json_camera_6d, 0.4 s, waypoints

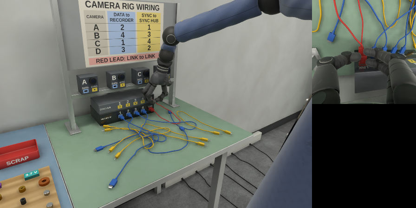R -14 -12 1121, -25 88 41, -80 5 -60, 7, tips 0 -18 159, 15 7 160, -15 15 159. Base. Camera 1296, 2 -93 -38
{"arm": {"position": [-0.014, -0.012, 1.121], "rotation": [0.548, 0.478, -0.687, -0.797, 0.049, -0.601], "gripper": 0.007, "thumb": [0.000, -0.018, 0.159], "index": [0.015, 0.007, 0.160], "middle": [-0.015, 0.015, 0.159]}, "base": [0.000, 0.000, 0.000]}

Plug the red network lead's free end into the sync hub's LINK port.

{"arm": {"position": [-0.020, -0.016, 1.128], "rotation": [0.547, 0.478, -0.687, -0.798, 0.049, -0.601], "gripper": 0.000, "thumb": [0.000, -0.002, 0.149], "index": [0.015, -0.006, 0.152], "middle": [-0.015, 0.003, 0.153]}, "base": [0.000, 0.000, 0.000]}
